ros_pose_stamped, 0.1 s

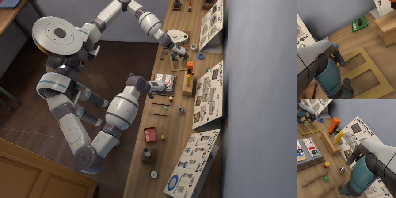R 639 -50 254, 0 0 -100, 84 54 0, 41, tips 21 16 153, 21 101 155, 9 54 93. L 723 441 32, 0 0 -100, -98 -22 0, 22, tips 24 -28 133, 25 -87 135, 8 -54 93. Base. Camera 845 -699 1335, -21 48 -85, 97 20 -13
right_pose: {position: {x: 0.6388, y: -0.0505, z: 0.2543}, orientation: {x: 0.477, y: 0.879, z: 0.001, w: 0.000}}
right_gripper: {position: 0.0410}
right_thumb: {thumb_x: 0.0212, thumb_y: 0.0162, thumb_z: 0.1527}
right_index: {index_x: 0.0214, index_y: 0.1008, index_z: 0.1551}
right_middle: {middle_x: 0.0087, middle_y: 0.0544, middle_z: 0.0926}
left_pose: {position: {x: 0.7227, y: 0.4409, z: 0.0316}, orientation: {x: -0.780, y: 0.626, z: -0.002, w: 0.001}}
left_gripper: {position: 0.0222}
left_thumb: {thumb_x: 0.0237, thumb_y: -0.0279, thumb_z: 0.1332}
left_index: {index_x: 0.0251, index_y: -0.0869, index_z: 0.1350}
left_middle: {middle_x: 0.0079, middle_y: -0.0542, middle_z: 0.0927}
base: {forward: 0.0000, left: 0.0000, turn_left: 0.000}

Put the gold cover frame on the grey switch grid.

right_pose: {position: {x: 0.6388, y: -0.0504, z: 0.2540}, orientation: {x: 0.477, y: 0.879, z: 0.001, w: 0.000}}
right_gripper: {position: 0.0413}
right_thumb: {thumb_x: 0.0213, thumb_y: 0.0159, thumb_z: 0.1528}
right_index: {index_x: 0.0214, index_y: 0.1014, index_z: 0.1550}
right_middle: {middle_x: 0.0087, middle_y: 0.0548, middle_z: 0.0919}
left_pose: {position: {x: 0.7234, y: 0.4418, z: 0.0080}, orientation: {x: -0.780, y: 0.626, z: 0.000, w: -0.001}}
left_gripper: {position: 0.0209}
left_thumb: {thumb_x: 0.0237, thumb_y: -0.0283, thumb_z: 0.1328}
left_index: {index_x: 0.0249, index_y: -0.0870, index_z: 0.1347}
left_middle: {middle_x: 0.0080, middle_y: -0.0548, middle_z: 0.0923}
